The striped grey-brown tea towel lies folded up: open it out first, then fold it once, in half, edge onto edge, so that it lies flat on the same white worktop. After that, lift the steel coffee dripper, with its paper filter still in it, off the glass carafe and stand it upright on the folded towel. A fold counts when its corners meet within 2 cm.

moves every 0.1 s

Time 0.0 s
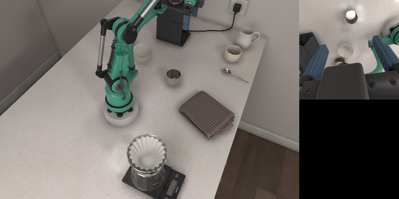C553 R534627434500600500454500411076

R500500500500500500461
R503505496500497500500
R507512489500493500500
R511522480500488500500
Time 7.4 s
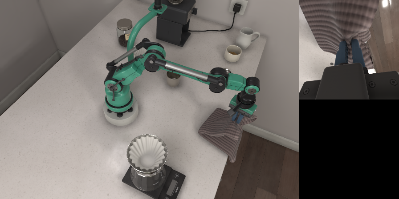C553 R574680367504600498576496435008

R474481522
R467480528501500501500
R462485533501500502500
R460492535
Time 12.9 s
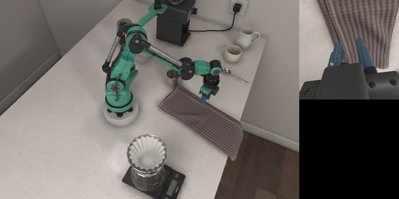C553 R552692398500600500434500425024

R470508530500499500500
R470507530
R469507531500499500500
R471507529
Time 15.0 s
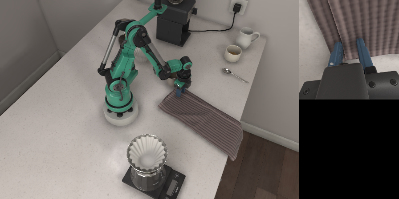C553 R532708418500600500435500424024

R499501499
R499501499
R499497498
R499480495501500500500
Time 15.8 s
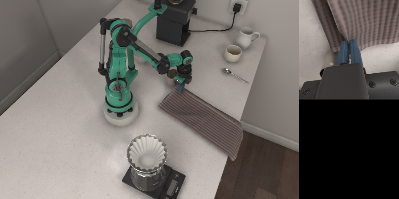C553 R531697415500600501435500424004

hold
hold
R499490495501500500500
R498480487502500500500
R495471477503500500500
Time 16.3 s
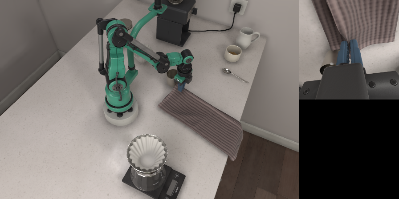C553 R531695414500600501435501424004

R492468470503500500500
R487470464504500500500
R483475461505500500500
R479483460505500500500
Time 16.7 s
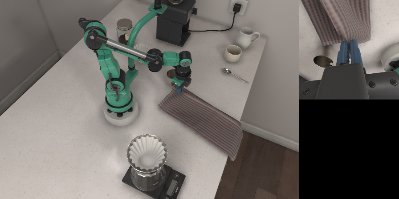C553 R527682401500600507435505424004

R475489460505500501500
R470497462506500501500
R466504464506500501500
R464511469506501501500
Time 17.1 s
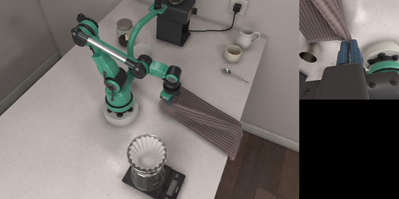C553 R514679383499599517435512425004

R462518473505501501500
R462525478505500500500
R464530482504500501500
R471534487503500501500
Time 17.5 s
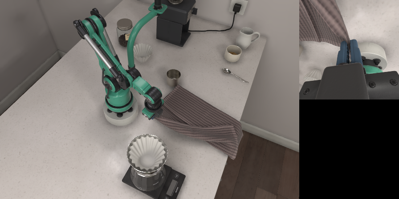C553 R499688374499597524434518427004

R477536491502500501500
R484533495502500500500
R490527497
R495519499501500501520
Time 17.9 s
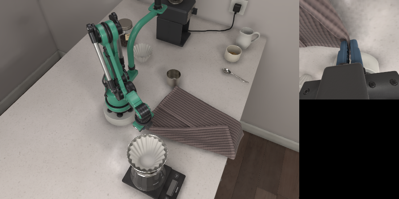C553 R492700372499596526434519427004

R498509500
R499502500500500500500
hold
hold
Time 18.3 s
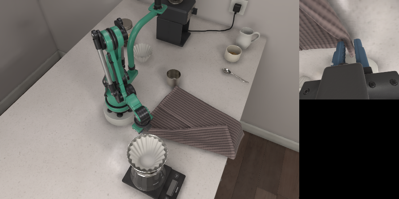C553 R491704372499596527434519427016

hold
hold
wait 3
R497489496
R497479493500499500500
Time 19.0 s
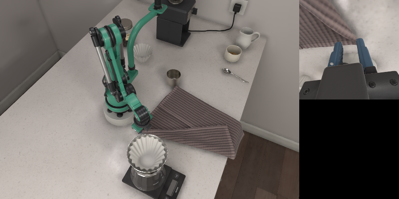C553 R490701371499596527434519427024

R511473494498495499500
R530474497497491499500
R544479501496488498500
R551485503496487498500
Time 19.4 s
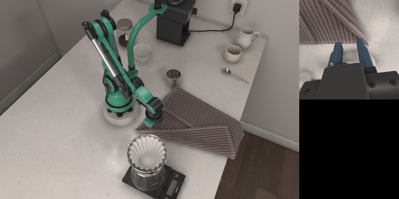C553 R501692369497597523443517420024

R554491503495486497500
R556494503495484497500
R555498503495484497500
R555500503495485497500
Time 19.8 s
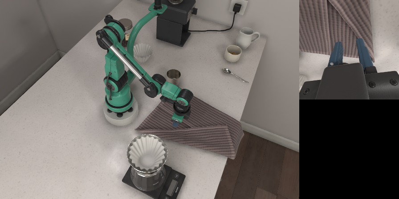C553 R525689371496599514464512407024

R555502503495485497500
R557503504495485497500
R556506504495485497500
R554509503496485497500
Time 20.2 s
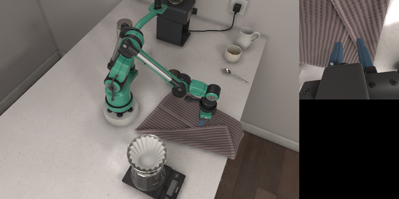C553 R545690372497600507482507402024

R554513503496485497500
R552516503495486497500
R541515502496489498500
R529512501498492499500
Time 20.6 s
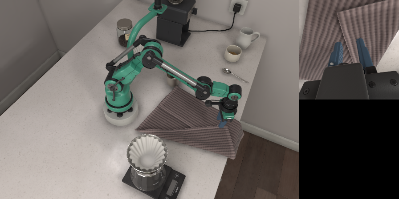C553 R565695373499600501502501400024

R515507500499496499500
hold
hold
R500500500
R500502500
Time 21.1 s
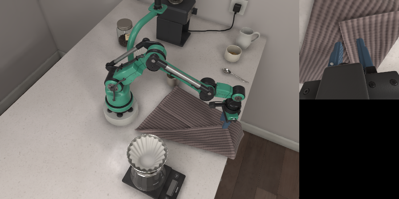C553 R569697372500600500505500400024

R501513502
R501524503500499500500
R501526503
R500521502500499500500
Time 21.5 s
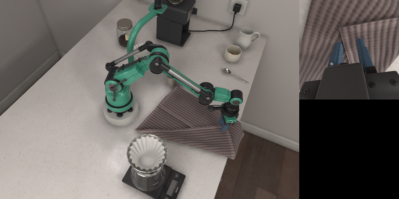C553 R570705373500600500506500400024

R500512500
R500505499500500500476
R500501498
R499500498
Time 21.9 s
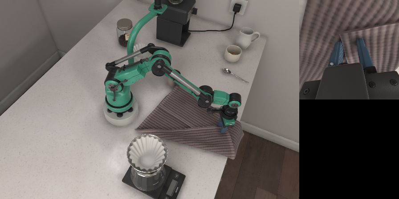C553 R570708373500600500506500400024

hold
R499501499
R500501499
R500500498
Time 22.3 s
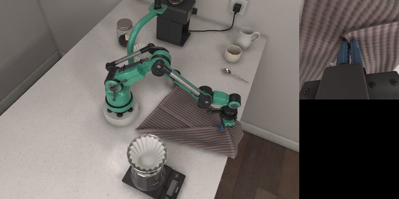C553 R569708373500600500506500400004

hold
R499497498
R498480496500501500500
R497465493501503500500
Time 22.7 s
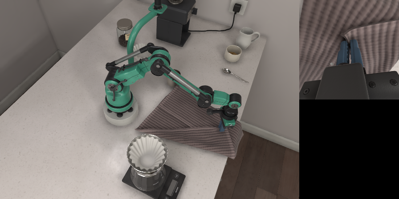C553 R569705372500600500506500400004

R498471495
R499488498
hold
hold
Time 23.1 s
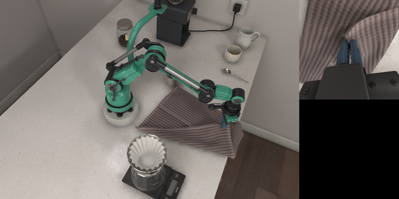C553 R568697370500600501504501400004

R500499499
R499490495501502500500
R496479488502505500500
R492470478503510500500
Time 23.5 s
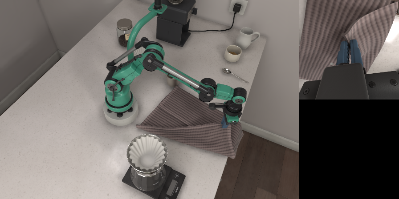C553 R568693368500600502501502400004

R489466469504514500500
R487471463506516500500
R486478459506518501500
R486488458506519501500
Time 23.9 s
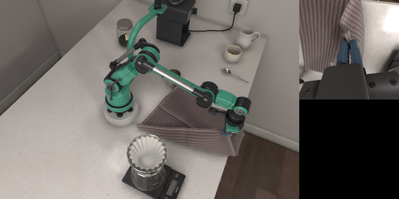C553 R562681354501600510479510403004

R486496457506519501500
R485505457506518500500
R485513458506518500500
R486522460506518500500
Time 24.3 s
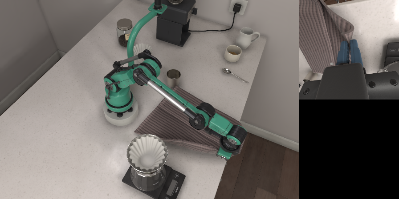C553 R556682336504598518454518413004

R487530462506517501500
R489539467505515501500
R492543476503511500500
R495537486502506500500
